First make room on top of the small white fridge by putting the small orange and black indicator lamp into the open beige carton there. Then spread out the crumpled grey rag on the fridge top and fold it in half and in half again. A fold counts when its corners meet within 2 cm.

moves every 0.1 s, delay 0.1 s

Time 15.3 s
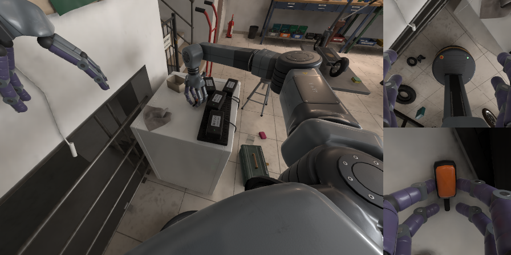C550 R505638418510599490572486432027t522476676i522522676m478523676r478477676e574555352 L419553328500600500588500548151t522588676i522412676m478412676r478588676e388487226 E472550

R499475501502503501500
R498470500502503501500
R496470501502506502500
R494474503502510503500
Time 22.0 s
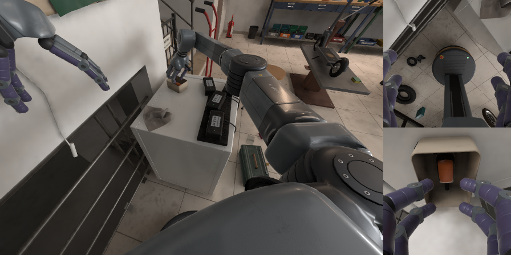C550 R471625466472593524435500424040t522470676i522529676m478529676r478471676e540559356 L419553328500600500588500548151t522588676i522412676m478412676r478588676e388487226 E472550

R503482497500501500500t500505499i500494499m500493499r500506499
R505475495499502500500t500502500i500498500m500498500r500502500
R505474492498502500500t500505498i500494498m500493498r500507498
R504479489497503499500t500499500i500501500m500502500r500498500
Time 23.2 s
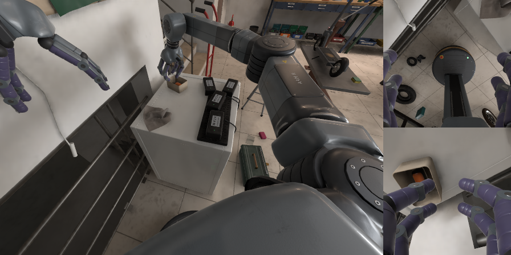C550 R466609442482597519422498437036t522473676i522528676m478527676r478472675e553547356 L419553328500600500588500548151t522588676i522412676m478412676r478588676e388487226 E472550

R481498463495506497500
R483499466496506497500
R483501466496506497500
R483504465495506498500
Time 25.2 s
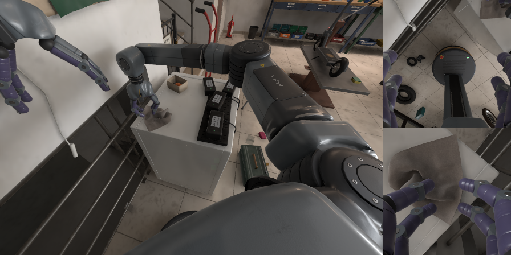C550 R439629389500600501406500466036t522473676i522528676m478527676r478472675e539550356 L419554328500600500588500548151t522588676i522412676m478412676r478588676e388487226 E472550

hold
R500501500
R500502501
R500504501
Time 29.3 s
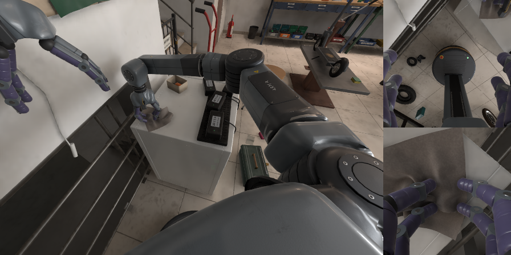C550 R439641390500600500406500467030t522476676i522524676m478525676r478475675e538556356 L419553328500600500588500548151t522588676i522412676m478412676r478588676e388487226 E472550

Rt500504500i500496500m500496500
Rt500504500i500496500m500496500r500503500
R500503500t500504500i500496500m500496500r500503501
Rt500504500i500496500m500496500r500503501
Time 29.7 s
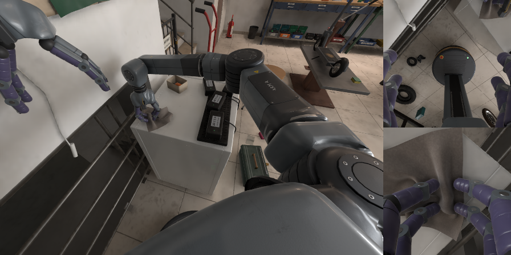C550 R439641390500600500406500467020t522480676i522519676m478520676r478479675e538556356 L419553328500600500588500548151t522588676i522412676m478412676r478588676e388487226 E472550

Rt500504501i500496501m500496501r500503501
Rt500504500i500496500m500496500r500504500
Rt500505500i500496500m500495500r500504500
Rt500505500i500495500m500495500r500504500
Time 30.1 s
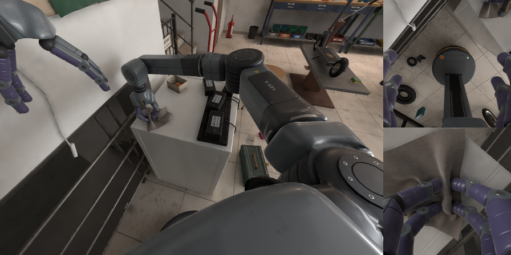C550 R438641390500600500406500467010t522485676i522514676m478516676r478483675e537556356 L419553328500600500588500548151t522588676i522412676m478412676r478588676e388487226 E472550

Rt500505500m500495500r500503500
Rt500505500i500496500m500495500r500503501
Rt500505500i500495500m500495500r500503501
Rt500505500m500495500r500504501
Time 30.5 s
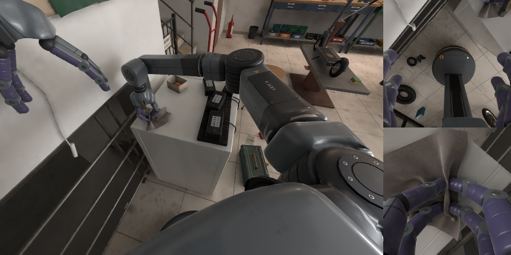C550 R438641390500600500406500467001t522491676i522511676m478510676r478487675e537556356 L419553328500600500588500548151t522588676i522412676m478412676r478588676e388487226 E472550

Rt500501499i500499500m500494500r500505500
Ri500499499m500493499r500506499
Rt500505498i500494498m500495498r500504498
Rt500509497i500490496m500491495r500509496
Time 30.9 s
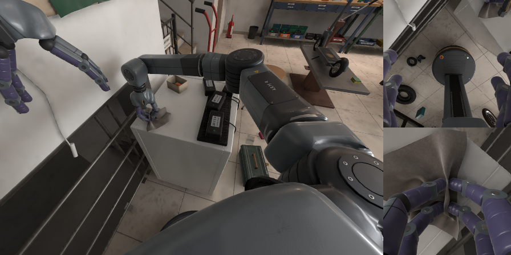C550 R438640390499600500406500467001t522491676i522511677m478508677r478488677e537556356 L419553328500600500588500548151t522588676i522412676m478412676r478588676e388487226 E472550

Rt500512496i500485494m500487493r500514494
R501504500
Rt500511495
hold
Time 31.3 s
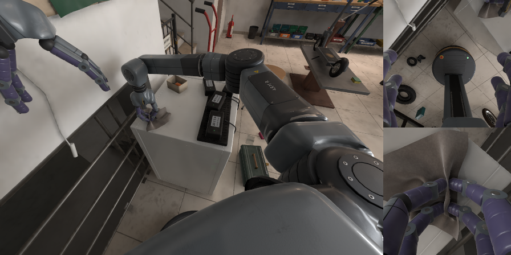C550 R439640390500600500406500467000t522492677i522511677m478508676r478489676e538556356 L419553328500600500588500548151t522588676i522412676m478412676r478588676e388487226 E472550

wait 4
R502498501t500513494i500483492m500484492r500515493
R504494501500499499500t500518491i500475488m500477488r500522489
R505488502t500519491i500474487m500476487r500524488
R506482503500498500500
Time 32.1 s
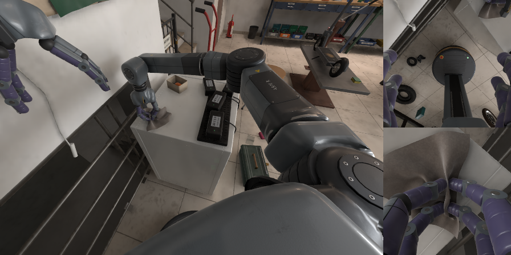C550 R440639390500600500406500466000t522492677i522511677m478507676r478489676e538555356 L419554328500600500588500548151t522588676i522412676m478412676r478588676e388487226 E472550

R507479504500496500500
R508479504500494499500
R508479505500492499500
R509480506500491500500
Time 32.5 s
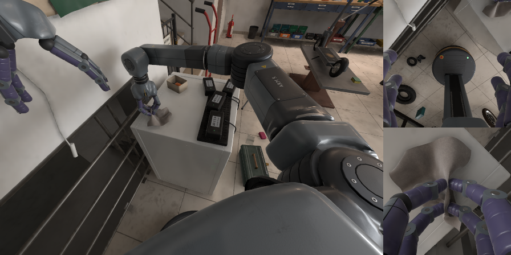C550 R443630392501600500409501459000t522492677i522511677m478507676r478489676e541552356 L419553328500600500588500548151t522588676i522412676m478412676r478588676e388487226 E472550

R510480506500491500500
R510480506500491500500
R510480506499492500500
R511480506499492500500
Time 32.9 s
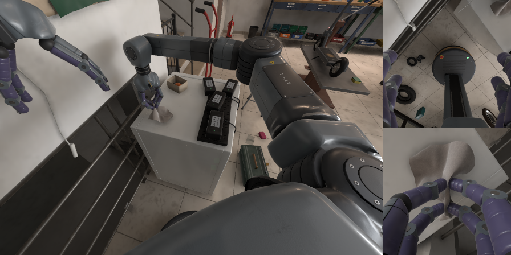C550 R447621395500600500415500447000t522492677i522511677m478507676r478489676e545548356 L419553328500600500588500548151t522588676i522412676m478412676r478588676e388487226 E472550

R511481506500491499500
R511484506500492499500
R509488505500494500500
R507491504500496500500
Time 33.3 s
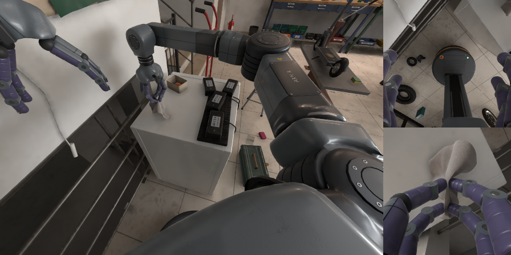C550 R452613398501600500422500437000t522492677i522511677m478507676r478489676e549545356 L419553328500600500588500548151t522588676i522412676m478412676r478588676e388487226 E472550

R504495502
R501499501
hold
hold
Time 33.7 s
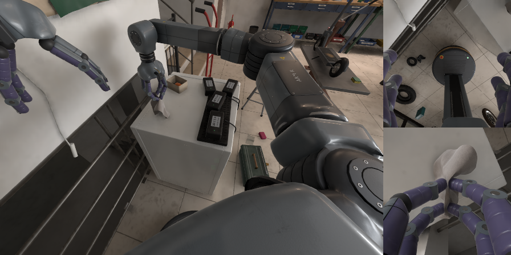C550 R454611399501600500424500435000t522492677i522511677m478507676r478489676e550545356 L419553328500600500588500548151t522588676i522412676m478412676r478588676e388487226 E472550

hold
hold
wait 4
R501499500500499500500
R502494501500498500500
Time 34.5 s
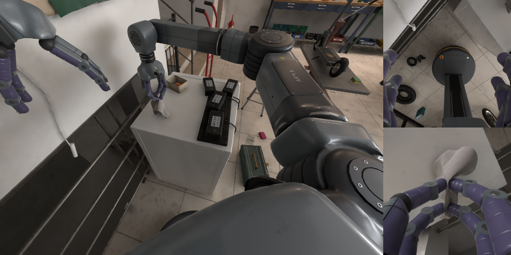C550 R454611399501600500424501435000t522492677i522511677m478507676r478489676e550545356 L419554328500600500588500548151t522588676i522412676m478412676r478588676e388487226 E472550

R504489503500497500500
R506484505500495500500
R507480507500493500500
R509477509500492500500
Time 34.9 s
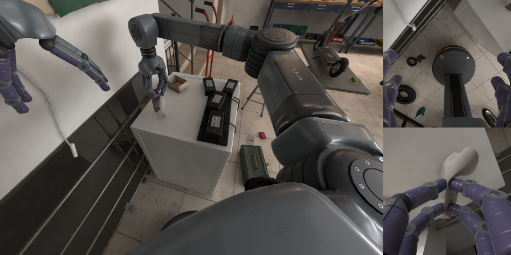C550 R456606401501600500428501430000t522492677i522511677m478507676r478489676e551543356 L419554328500600500588500548151t522588676i522412676m478412676r478588676e388487226 E472550

R510477509500492500500
R511479510500492500500
R511482511500491500500
R512486512500491500500
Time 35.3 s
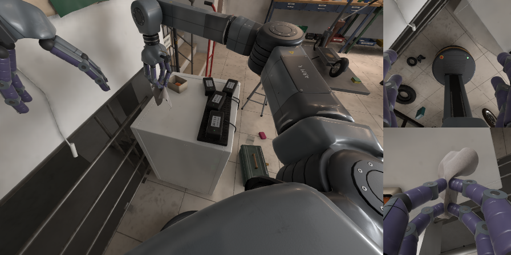C550 R460596405500600500438500422000t522492677i522511677m478507676r478489676e553540355 L419554328500600500588500548151t522588676i522412676m478412676r478588676e388487226 E472550

R512489513500492500500
R512492514500492500500
R512494515500491500500
R513495516501491500500
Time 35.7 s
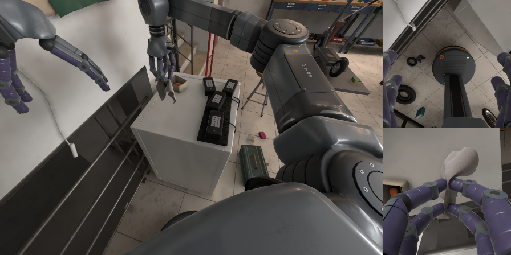C550 R466592411500600500449500414000t522492677i522511677m478507676r478489676e554539355 L419554328500600500588500548151t522588676i522412676m478412676r478588676e388487226 E472550

R514495517501492500500
R515496519500492500500
R515497520500491500500
R515497520501492500500
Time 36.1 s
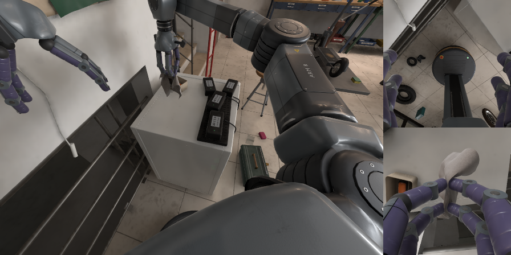C550 R472590419500600500461500408000t522492677i522511677m478507676r478489676e555538355 L419553328500600500588500548151t522588676i522412676m478412676r478588676e388487226 E472550

R514497520501493499500
R512498516500494499500
R508499510500496500500
R504500505501498500500
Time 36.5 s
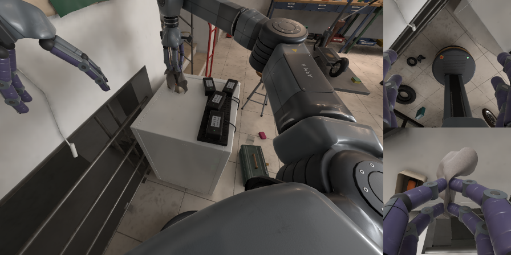C550 R478589427500600500471500404000t522492677i522511677m478507676r478489676e554538355 L419554328500600500588500548151t522588676i522412676m478412676r478588676e388487226 E472550

hold
hold
hold
hold
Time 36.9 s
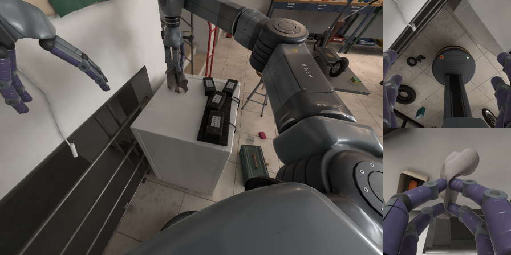C550 R478589428500600501472501404000t522492677i522511677m478507676r478489676e554538355 L419553328500600500588500548151t522588676i522412676m478412676r478588676e388487226 E472550

hold
hold
hold
hold
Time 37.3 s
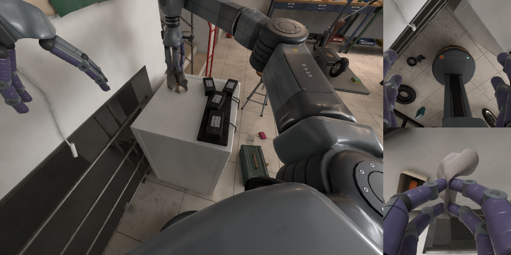C550 R478589428500600501472501404000t522492677i522511677m478507676r478489676e554538355 L419554328500600500588500548151t522588676i522412676m478412676r478588676e388487226 E472550

hold
R502503500
R504508499
R505512498
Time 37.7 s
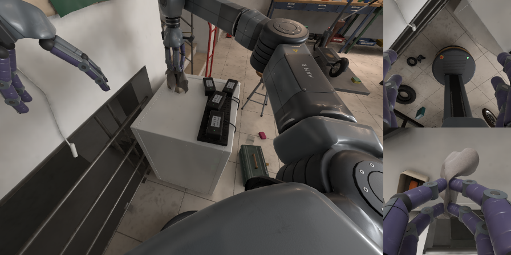C550 R479590428500600501472501404000t522492677i522511677m478507676r478489676e554539355 L419554328500600500588500548151t522588676i522412676m478412676r478588676e388487226 E472550

R506514497
R507515495
R505514493e512502499
R503513491
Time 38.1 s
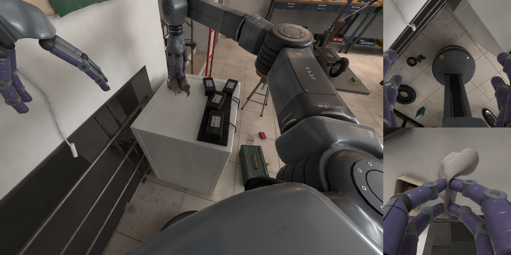C550 R481596426500600501472501404000t522492677i522511677m478507676r478489676e559541355 L419554328500600500588500548151t522588676i522412676m478412676r478588676e388487226 E472550

R500512489
R497512488499500500500
R493510486
R492510484
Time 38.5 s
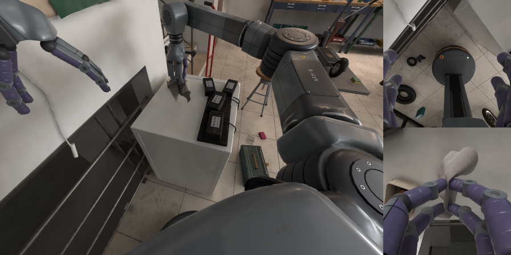C550 R481602421500600500472500404000t522492677i522511677m478507676r478489676e563543354 L419554328500600500588500548151t522588676i522412676m478412676r478588676e388487226 E472550

R492509483
R492508483
R492507484
R492507485
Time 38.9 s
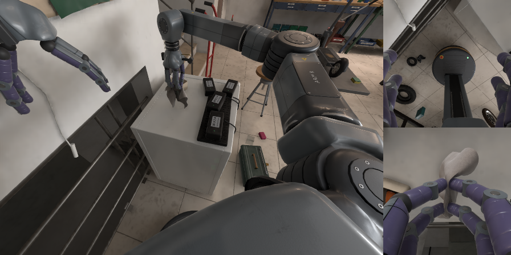C550 R477606414500600500472501404000t522492677i522511677m478507676r478489676e565544354 L419554328500600500588500548151t522588676i522412676m478412676r478588676e388487226 E472550

R492508485
R493508484
R494507484
R494507485
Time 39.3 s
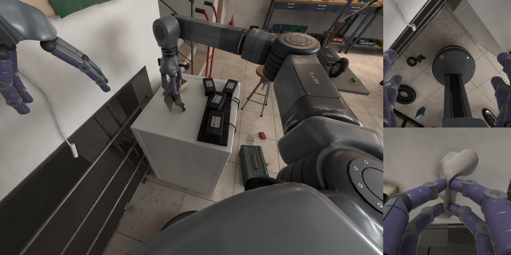C550 R474610407500600500472500404000t522492677i522511677m478507676r478489676e566546354 L419554328500600500588500548151t522588676i522412676m478412676r478588676e388487226 E472550

R493507485
R493507484
R493507484
R493507484
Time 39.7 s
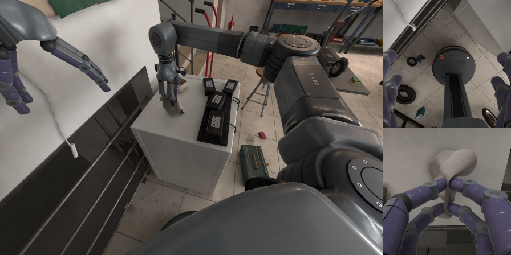C550 R471613400500600500472500404000t522492677i522511677m478507676r478489676e566547354 L419554328500600500588500548151t522588676i522412676m478412676r478588676e388487226 E472550

R492506484
R492505486
R492505487
R494504489
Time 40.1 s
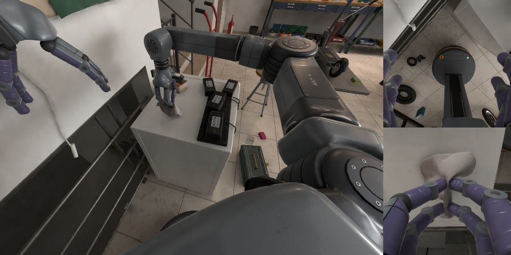C550 R467616393500600500472500404000t522492677i522511677m478507676r478489676e566548354 L419554328500600500588500548151t522588676i522412676m478412676r478588676e388487226 E472550

R497502491
R499501495
hold
hold
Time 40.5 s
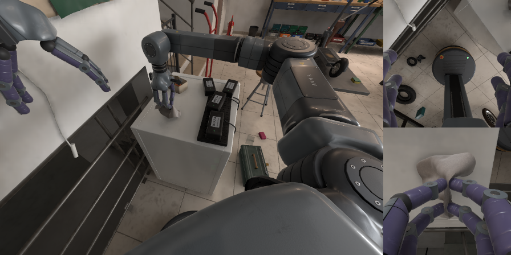C550 R466617390500600500472500404000t522492677i522511677m478507676r478489676e566548354 L419554328500600500588500548151t522588676i522412676m478412676r478588676e388487226 E472550

hold
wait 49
R501499503e501496499
R503498507
R504497510
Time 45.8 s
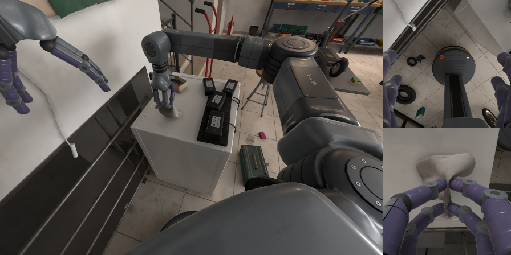C550 R466616391500600500472500404000t522492677i522511677m478507676r478489676e566547354 L419554328500600500588500548151t522588676i522412676m478412676r478588676e388487226 E472550

R504497512
R505498514
R505498515
R505498515
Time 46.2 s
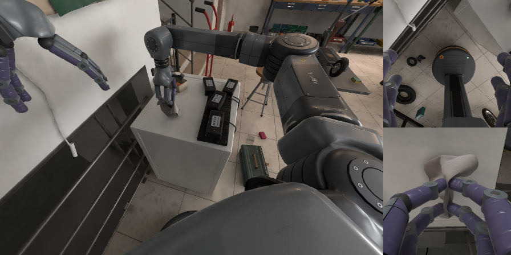C550 R468615396500600500472500404000t522492677i522511677m478507676r478489676e565546354 L419553328500600500588500548151t522588676i522412676m478412676r478588676e388487226 E472550

R506499516
R507500515
R507500515
R507500516501500500500
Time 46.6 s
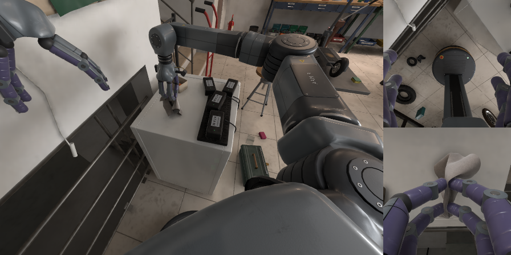C550 R471614403500600500472500404000t522492677i522511677m478507676r478489676e565546354 L419553328500600500588500548151t522588676i522412676m478412676r478588676e388487226 E472550

R506500515
R506502515
R506504515
R507505515
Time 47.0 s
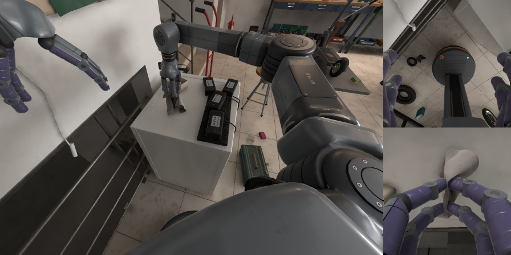C550 R474615410500600500472500404000t522492677i522511677m478507676r478489676e564547355 L419553328500600500588500548151t522588676i522412676m478412676r478588676e388487226 E472550

R506505515
R506506515
R505507514
R505507513
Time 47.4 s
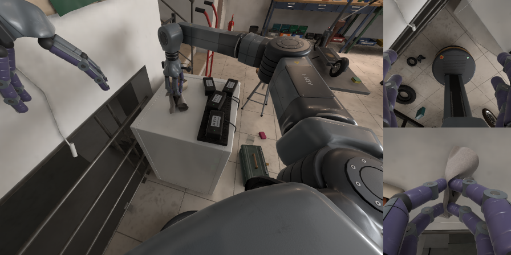C550 R476617417500600500472500404000t522492677i522511677m478507676r478489676e562548355 L419553328500600500588500548151t522588676i522412676m478412676r478588676e388487226 E472550

R506507512
R506508512
R505510511
R505511510
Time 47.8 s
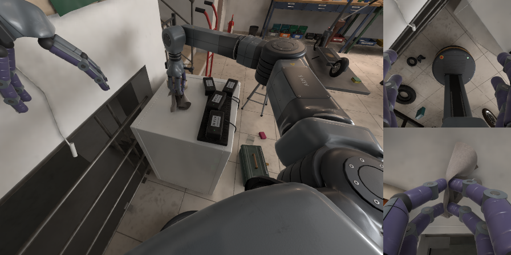C550 R479621423500600500472500404000t522492677i522511677m478507676r478489676e560550355 L419553328500600500588500548151t522588676i522412676m478412676r478588676e388487226 E472550

R504510509
R503507507
R503505504
R502503502
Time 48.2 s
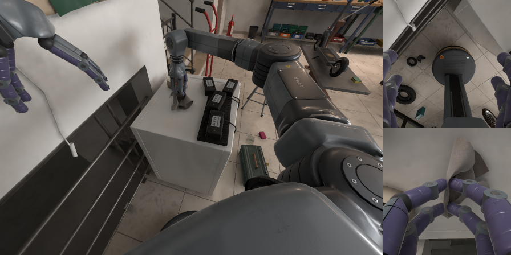C550 R481625427500600500472500404000t522492677i522511677m478507676r478489676e559551356 L419553328500600500588500548151t522588676i522412676m478412676r478588676e388487226 E472550

hold
hold
hold
hold
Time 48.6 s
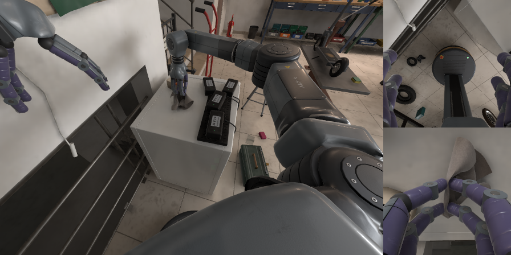C550 R481626427500600500472501404000t522492677i522511677m478507676r478489676e559552356 L419553328500600500588500548151t522588676i522412676m478412676r478588676e388487226 E472550

hold
hold
hold
hold
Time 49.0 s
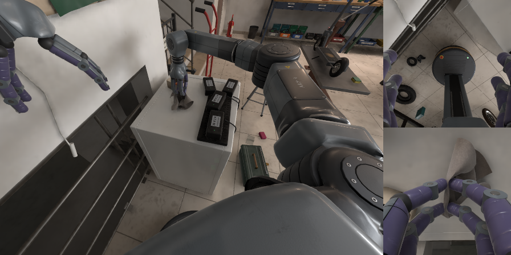C550 R481626427500600501472501404000t522492677i522511677m478507676r478489676e559552356 L419553328500600500588500548151t522588676i522412676m478412676r478588676e388487226 E472550

hold
hold
hold
hold
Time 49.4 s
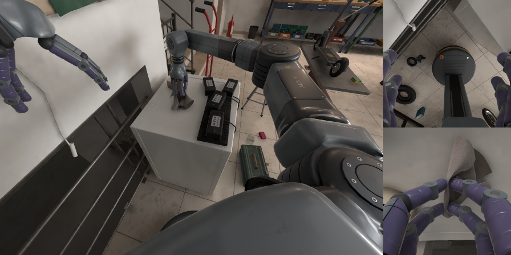C550 R481626427500600501472501404000t522492677i522511677m478507676r478489676e559552356 L419553328500600500588500548151t522588676i522412676m478412676r478588676e388487226 E472550

hold
hold
hold
hold
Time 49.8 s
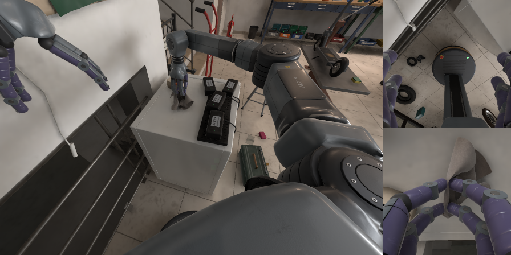C550 R481626427500600501472501404000t522492677i522511677m478507676r478489676e559552356 L419553328500600500588500548151t522588676i522412676m478412676r478588676e388487226 E472550

hold
hold
hold
hold
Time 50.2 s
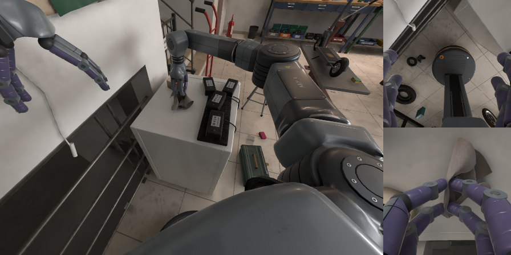C550 R481626427500600501472501404000t522492677i522511677m478507676r478489676e559552356 L419553328500600500588500548151t522588676i522412676m478412676r478588676e388487226 E472550

hold
hold
hold
hold
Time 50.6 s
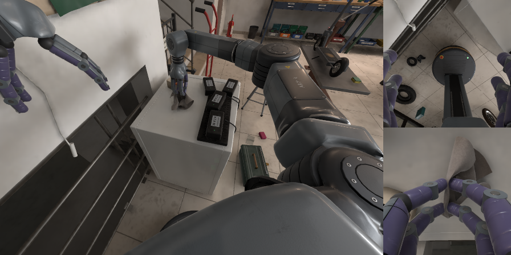C550 R481626427500600501472501404000t522492677i522511677m478507676r478489676e559552356 L419553328500600500588500548151t522588676i522412676m478412676r478588676e388487226 E472550

hold
hold
hold
hold
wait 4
